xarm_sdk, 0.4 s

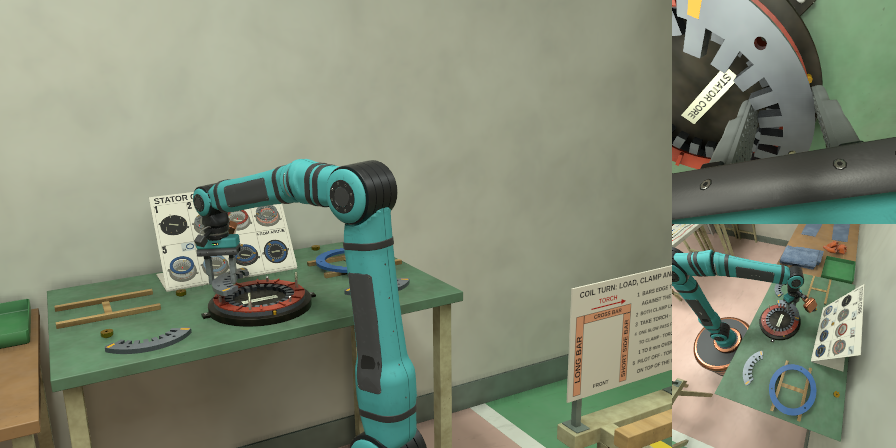R 638 120 81, -3 -2 -100, 63 78 -4, 51. Base. Camera -961 764 641, 82 -52 -24, -55 -84 -5
arm.set_servo_cartesian([637.7, 119.8, 80.7, -178.0, -0.4, 140.9])
arm.set_gripper_position(398)
base.move(0.0, 0.0, 0.0)

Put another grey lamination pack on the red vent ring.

arm.set_servo_cartesian([637.7, 119.5, 67.4, -178.5, -0.1, 140.9])
arm.set_gripper_position(320)
base.move(-0.2, -0.1, 0.0)
